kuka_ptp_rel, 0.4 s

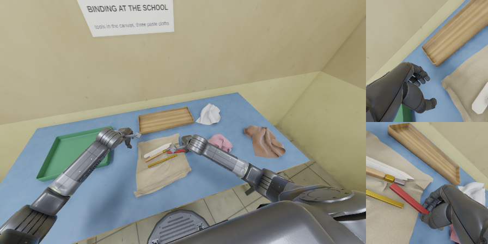R joints 19 29 -43 107 8 -73 49, 441 -144 15, 0 3 -100, 100 -2 -1, 11, tips 16 33 125, 20 60 126, 3 60 126, -13 59 121, -28 56 109. L joints 38 30 -49 94 21 -68 41, 541 150 71, 5 0 -100, -99 10 -5, 46, tips 15 -16 125, 21 -77 125, 4 -77 126, -13 -77 122, -27 -79 109. Torso joints 370. Base. Camera 70 -22 663, 66 -19 -73, -27 -96 0

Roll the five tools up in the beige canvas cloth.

R: PTP_REL {A1 -0.35, A2 1.23, A3 0.76, A4 0.39, A5 0.98, A6 0.60, A7 -0.47}
R: GRIP(0.0)
L: GRIP(45.4)
